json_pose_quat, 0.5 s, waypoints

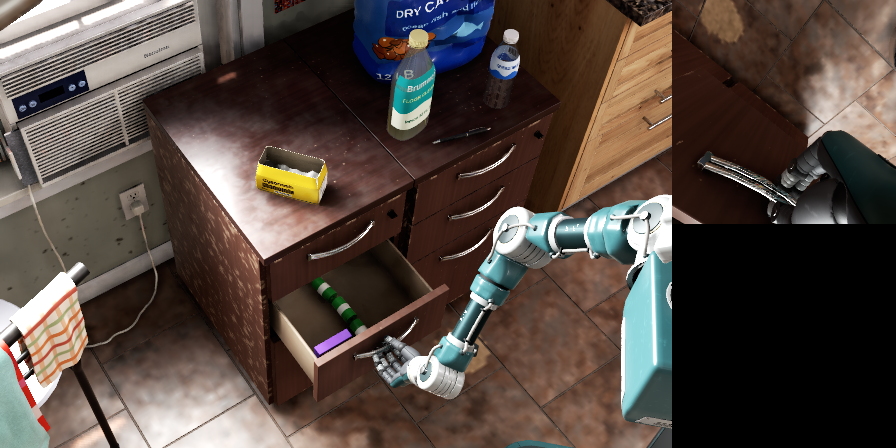R 471 -233 101, 70 -69 -18, -13 12 -98, 0, tips 16 39 123, 21 51 125, 5 48 123, -13 52 122, -28 51 110. Camera 450 763 1855, 9 -59 -80, -98 -18 3
{"arm": {"position": [0.471, -0.233, 0.101], "rotation": [0.246, -0.301, 0.706, -0.592], "gripper": 0.000, "thumb": [0.016, 0.039, 0.123], "index": [0.021, 0.051, 0.125], "middle": [0.005, 0.048, 0.123], "ring": [-0.013, 0.052, 0.122], "little": [-0.028, 0.051, 0.110]}}

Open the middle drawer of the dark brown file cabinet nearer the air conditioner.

{"arm": {"position": [0.461, -0.221, 0.102], "rotation": [0.246, -0.291, 0.707, -0.595], "thumb": [0.020, 0.073, 0.104], "index": [0.018, 0.028, 0.114], "middle": [0.005, 0.044, 0.121], "ring": [-0.011, 0.044, 0.118], "little": [-0.027, 0.048, 0.109]}}
